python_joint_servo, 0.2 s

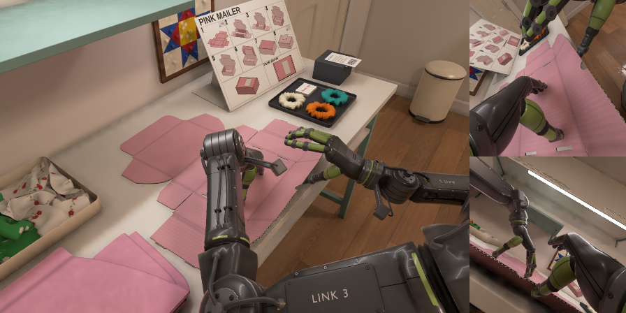R joints -10 20 -41 121 -87 -25 91, 412 -21 85, 85 31 -42, 40 14 91, 96, tips 15 -11 123, 21 106 124, 4 106 125, -13 107 122, -28 104 102. L joints 49 31 -54 92 73 -66 -28, 487 59 16, 1 -3 -100, -29 96 -3, 96, tips 16 9 122, 21 -106 124, 4 -106 126, -12 -106 122, -28 -104 102. Torso joints 340. Base. Camera 135 528 596, 50 -58 -64, -76 -65 0
right.servo_j([-0.166, 0.356, -0.711, 2.120, -1.516, -0.442, 1.582])
right.gripper.move(0.096)
right.move_thumb(0.015, -0.011, 0.123)
right.move_index(0.021, 0.106, 0.124)
right.move_middle(0.004, 0.106, 0.125)
right.move_ring(-0.013, 0.107, 0.122)
right.move_little(-0.028, 0.104, 0.102)
left.servo_j([0.849, 0.538, -0.939, 1.614, 1.268, -1.158, -0.497])
left.gripper.move(0.096)
left.move_thumb(0.016, 0.009, 0.122)
left.move_index(0.021, -0.106, 0.124)
left.move_middle(0.004, -0.106, 0.126)
left.move_ring(-0.012, -0.106, 0.122)
left.move_little(-0.028, -0.104, 0.102)
torso.move(0.340)
base.move(0.000, 0.000, 0.000)

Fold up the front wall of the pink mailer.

right.servo_j([-0.163, 0.352, -0.709, 2.123, -1.490, -0.439, 1.554])
right.move_thumb(0.015, -0.008, 0.123)
left.servo_j([0.842, 0.536, -0.947, 1.605, 1.263, -1.159, -0.498])
left.move_thumb(0.018, 0.009, 0.123)
left.move_middle(0.004, -0.103, 0.126)
left.move_ring(-0.012, -0.107, 0.122)
